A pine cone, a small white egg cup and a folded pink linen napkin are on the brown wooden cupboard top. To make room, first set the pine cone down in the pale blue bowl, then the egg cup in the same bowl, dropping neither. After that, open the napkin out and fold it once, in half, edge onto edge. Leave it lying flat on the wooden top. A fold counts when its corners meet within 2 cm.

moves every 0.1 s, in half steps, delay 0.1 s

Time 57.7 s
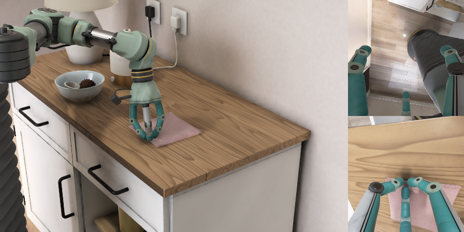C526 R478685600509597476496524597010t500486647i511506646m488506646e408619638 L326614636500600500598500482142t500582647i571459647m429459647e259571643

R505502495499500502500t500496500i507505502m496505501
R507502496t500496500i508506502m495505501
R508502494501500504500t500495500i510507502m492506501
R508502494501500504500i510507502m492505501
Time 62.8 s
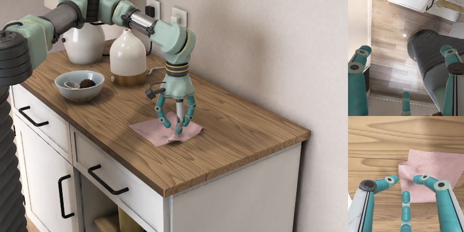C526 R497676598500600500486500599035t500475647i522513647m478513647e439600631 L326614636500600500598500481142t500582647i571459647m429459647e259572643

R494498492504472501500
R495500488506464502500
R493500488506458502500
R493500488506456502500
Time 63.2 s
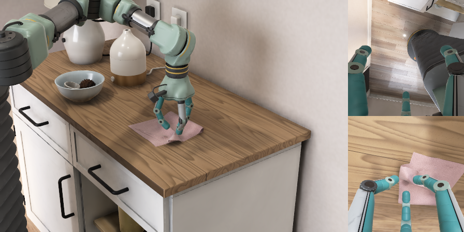C526 R496677596498600503466497594034t500475647i521513647m479513646e441596629 L326614636500600500598500481142t500582647i571459647m429459647e259572643

R491500487506454502500
R491500487506456502500
R491500487506456502500
R493500488506456500500
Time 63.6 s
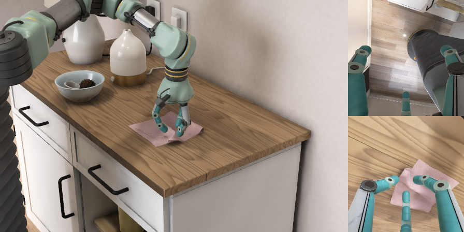C526 R495677595496600505444493583034t500475647i521513647m479513646e443593628 L326614636500600500598500482142t500582647i571459647m429459647e259572643

R491500487508454500500
R491500487508454500500
R490500489508456500500
R492504490506458500500e519476484
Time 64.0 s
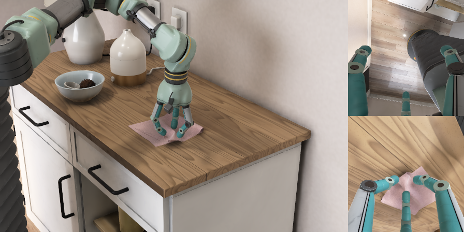C526 R493678593494599509422489561034t500475647i521513647m479513646e447587624 L326614636500600500598500482142t500582647i571459647m429459647e259572643

R492508490507462498500e518482486
R494516492507470498500
R493526494504482499500
R495528497
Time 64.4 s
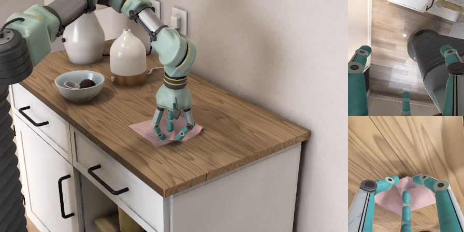C526 R492681592492599512411488544034t500475647i521513647m479513646e451585622 L327614636500600500598500481142t500582647i571459647m429459647e259571643

R497522497
R499512498
hold
hold
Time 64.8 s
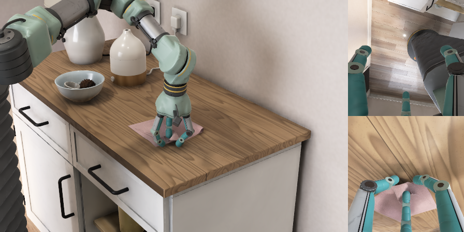C526 R492684591492599511411488543034t500475647i521513647m479513646e451588622 L327614636500600500598500482142t500582647i571459647m429459647e259571643

hold
hold
hold
R496498499t500499500
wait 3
R498498499t500503500i498498500m502498500
Rt500503499i496497499m504497499
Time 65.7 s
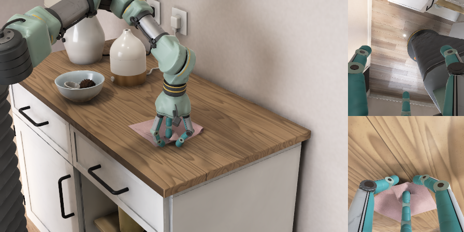C526 R492684592492599511411488543034t500475647i521513647m479513646e451588622 L326614636500600500598500482142t500582647i571459647m429459647e259571643

Rt500507498i491495497m508495497
Rt500507498i491495497m508495497
Rt500504499i495497498m504498498
Rt500504499i496497498m504498498
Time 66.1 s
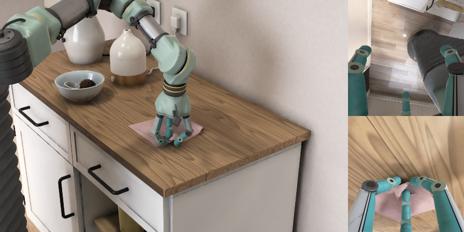C526 R492684592492599511411488543017t500482645i513508644m486508644e451588622 L327614636500600500598500481142t500582647i571459647m429459647e259571643

R500496500i497498499m503498499
hold
R502498501t500502500m502499500
Ri498499500m502499500
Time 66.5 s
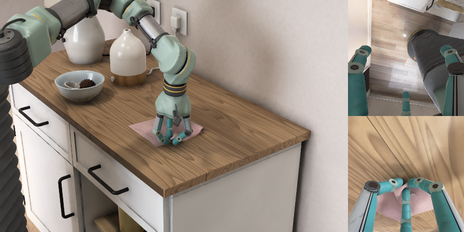C526 R492684592492599512411488543011t500484644i510506643m489506643e451588622 L327614636500600500598500481142t500582647i571459647m429459647e259571643

Rt500502500
Rt500502500m502499500
R500496500i498499500m502499500
Rt500502500m502499500
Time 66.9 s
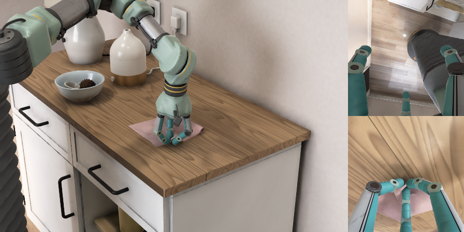C526 R492684592492599512411488543006t500487644i508505643m491505643e451589622 L327614636500600500598500481142t500582647i571459647m429459647e259571643

Rm502499500
R500498500t500502499i498499499
Ri498499499m502499499
Rt500502499
Rt500502500
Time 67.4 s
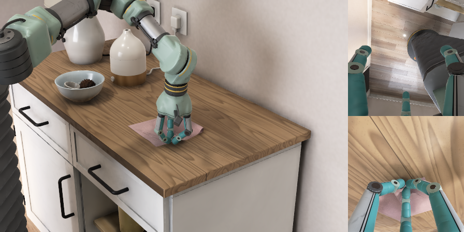C526 R493684592492599512411488543003t500489644i507504643m493504643e451589622 L327614636500600500598500481142t500582647i571459647m429459647e259571643

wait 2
Ri498498500m502499500
R499496498
R500488500499498498500i497498499
R501480502497498497500t500503499m502498499
R502468509495500497500
R503460511493500496500m502498499
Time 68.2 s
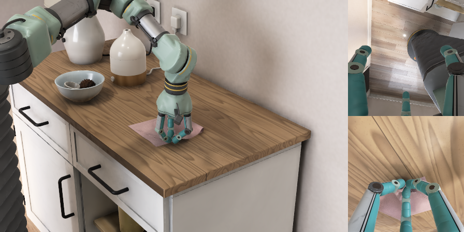C526 R493683593493599510410489543001t500489644i506504644m493504643e449587623 L327614636500600500598500481142t500582647i571459647m429459647e259571643

R503460511493500494500
R502468507i497498498m503498499
R501482502497500497500
hold
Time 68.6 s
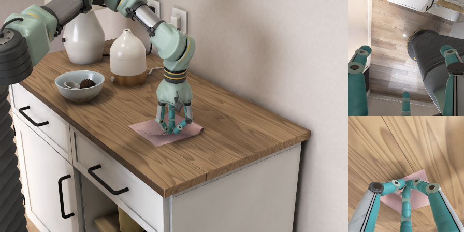C526 R494677595496600507410493543001t500489645i506504644m494504644e445585625 L326614636500600500598500482142t500582647i571459647m429459647e259571643

hold
hold
hold
R503486505498500499500
R509474515497500497500
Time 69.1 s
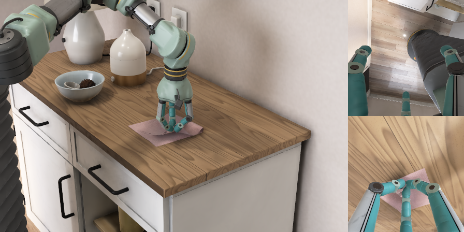C526 R494676595496600506410494543001t500489645i506504644m494504644e445585625 L327614636500600500598500481142t500582647i571459647m429459647e259571643

R523450531495498497500
R534434544493496494500
R550426554493496496500
R560432561495494497500
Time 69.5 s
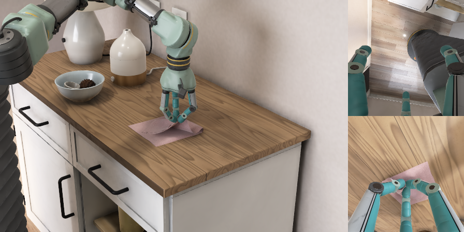C526 R498670599498600503410497543001t500489645i506504644m494504644e442583626 L326614636500600500598500481142t500582647i571459647m429459647e259571643

R572450564497494497500
R580470564499492498500
R587494562501492498500
R590514559500492500500
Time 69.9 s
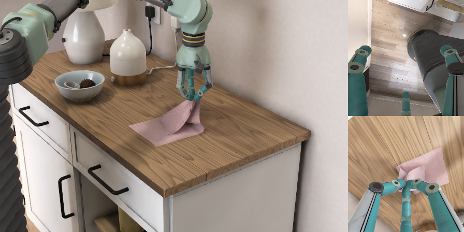C526 R512660612500600499408500538001t500489645i506504644m494504644e447584624 L326614636500600500598500481142t500582647i571459647m429459647e259571643

R587536556502492501500
R582552550502492499500
R576562542503492497500
R568564534503492497500
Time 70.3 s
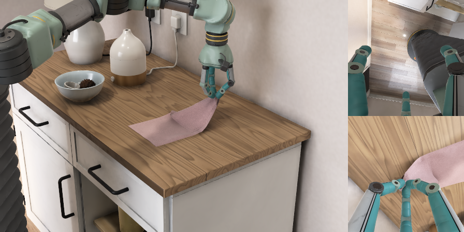C526 R528667622499600499406500534001t500489645i506504644m494504644e461597617 L327614636500600500598500481142t500582647i571459647m429459647e259571643

R559562528503492495500
R550556521506492493500
R541548517507494489500
R532542512509496490500
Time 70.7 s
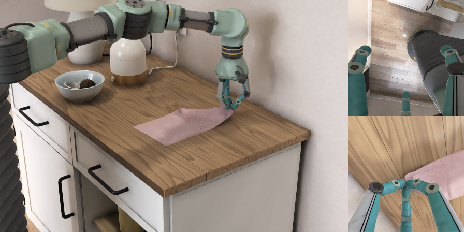C526 R539678628502600500404502529001t500489645i506504644m494504644e471609608 L327614636500600500598500481142t500582647i571459647m429459647e259571643

R521530507507498489500
R512520503506498493500
R504508501503498495500
hold
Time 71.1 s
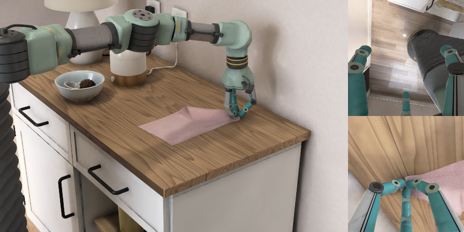C526 R543684629507600504404505528001t500489645i506504644m494504644e473613605 L327614636500600500598500481142t500582647i571459647m429459647e259571643

hold
hold
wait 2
R495494497
hold
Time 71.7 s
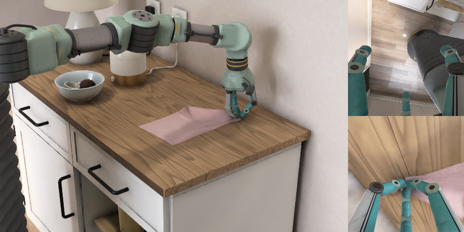C526 R543684629507600505404506527001t500489645i506504644m494504644e473613606 L327614636500600500598500482142t500582647i571459647m429459647e259571643

R495494497
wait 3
Rt500501500i500499500m499500500
Rt500495501i506503502m493503502
Rt500491502i510506503m490506503
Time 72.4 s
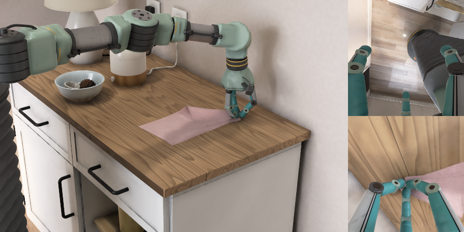C526 R543684629508600505404506527001t500489645i506504644m494504644e472612606 L327614636500600500598500481142t500582647i571459647m429459647e259571643

Ri510506502m491506502
Rm494504501
hold
hold
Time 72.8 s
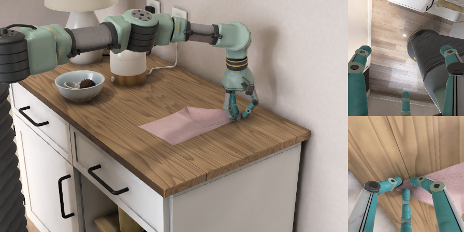C526 R543684629507600505404506527022t500480647i517510646m484510646e472612606 L327614636500600500598500481142t500582647i571459647m429459647e259571643

R497494497
R497488497
R495478497
R489464495
R478454490499500502500
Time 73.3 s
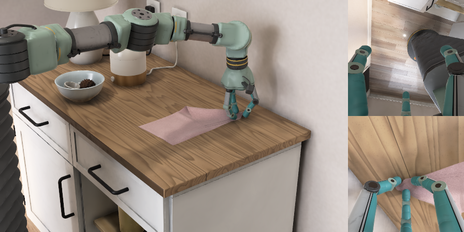C526 R543682629507600505404506527024t500480647i517510646m483510646e471610607 L327614636500600500598500481142t500582647i571459647m429459647e259571643

R455454484497500503500
R430462474496500507500e440446555
R409472468494500509500e429442560
R404480465493500511500
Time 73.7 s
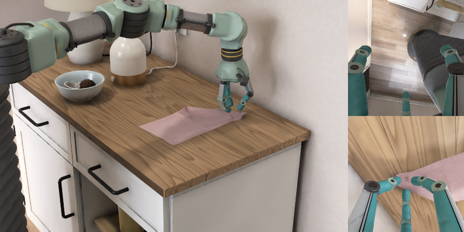C526 R535676626505600503404504527024t500480647i517510646m483510646e462600616 L327614636500600500598500482142t500582647i571459647m429459647e259571643

R419486471494500509500
R442492477
R468496488497500503500
R487496495
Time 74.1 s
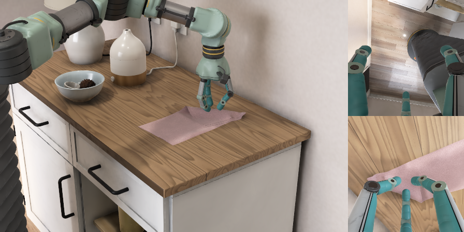C526 R522674621501600501404501527024t500480647i517510646m483510646e453595622 L326614636500600500598500481142t500582647i571459647m429459647e259571643

R497496497
hold
hold
hold
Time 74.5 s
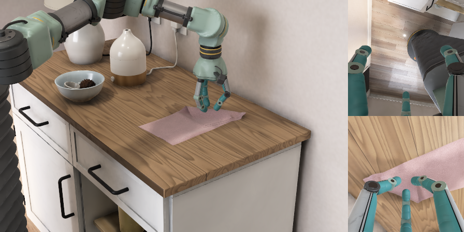C526 R521673621500600500404500527024t500480647i517510646m483510646e453595622 L327614636500600500598500481142t500582647i571459647m429459647e259571643

hold
hold
R500498500
hold
R499498498
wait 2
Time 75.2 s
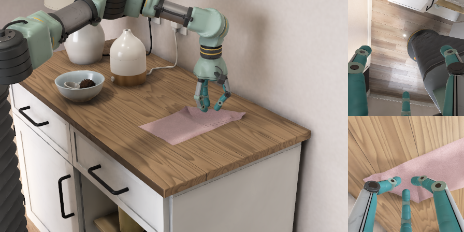C526 R521674621500600500404500527024t500480647i517510646m483510646e454595622 L327614636500600500598500481142t500582647i571459647m429459647e259571643

hold
R486498498t500492500i507504500m493504500
R470500496
R442506493
